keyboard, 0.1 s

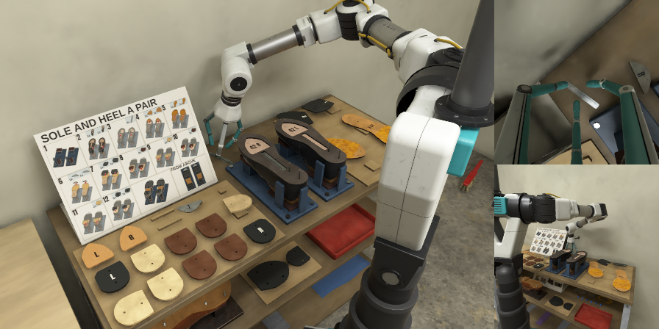R -95 790 1083, -22 96 17, 81 28 -51, 44, tips 0 -27 200, 25 15 200, -26 15 200. Base. Camera 823, 0 62 78, 100 0 0

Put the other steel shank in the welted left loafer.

> a2 f2 s2 k1 x19 thumb 0 -3 0 index -2 -1 0 middle 3 -2 0
